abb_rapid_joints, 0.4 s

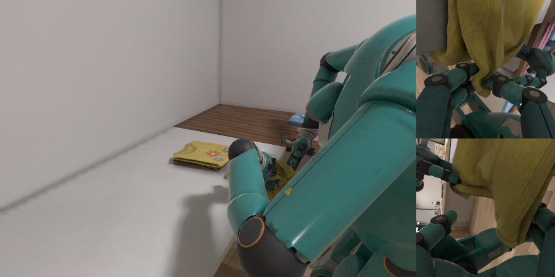R joints 58 74 -114 121 -133 -23 -26, 235 -120 804, 12 91 -41, 26 -42 -87, 73, tips 0 -46 146, 12 44 147, -12 45 147. L joints 33 43 -52 118 -99 56 -35, 265 -12 821, -19 -75 -63, 7 -65 76, 0, tips 0 4 142, 12 -9 147, -12 -9 146. Torso joints 486. Base. Camera 118 694 1229, 44 -82 -37, -88 -48 -1
T_ROB_R: MoveAbsJ [58.2,73.7,-113.9,121.4,-132.8,-23.3,-26.4], vmax, fine, tool0;
T_ROB_R: g_MoveTo 73.4;
T_ROB_R: Set_thumb [0.0,-46.1,145.8];
T_ROB_R: Set_index [11.5,44.0,146.7];
T_ROB_R: Set_middle [-11.5,44.9,147.0];
T_ROB_L: MoveAbsJ [32.8,42.9,-51.8,117.7,-98.6,56.3,-35.2], vmax, fine, tool0;
T_ROB_L: g_MoveTo 0.0;
T_ROB_L: Set_thumb [0.0,4.5,141.8];
T_ROB_L: Set_index [11.5,-8.9,146.6];
T_ROB_L: Set_middle [-11.5,-8.7,145.9];
Set_torso [486.0];
Set_base [0.0,0.0,0.0];

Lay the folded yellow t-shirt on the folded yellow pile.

T_ROB_R: MoveAbsJ [70.3,71.1,-125.1,118.4,-138.1,-30.5,-6.6], vmax, fine, tool0;
T_ROB_R: g_MoveTo 65.4;
T_ROB_R: Set_thumb [0.0,-39.0,145.3];
T_ROB_R: Set_index [11.5,36.6,146.2];
T_ROB_R: Set_middle [-11.5,38.1,146.5];
T_ROB_L: MoveAbsJ [32.8,42.9,-51.8,117.7,-98.6,56.3,-35.3], vmax, fine, tool0;
T_ROB_L: Set_thumb [0.0,-10.2,133.7];
T_ROB_L: Set_index [11.5,8.2,138.0];
T_ROB_L: Set_middle [-11.5,6.9,138.0];
Set_base [-0.2,0.0,0.0];
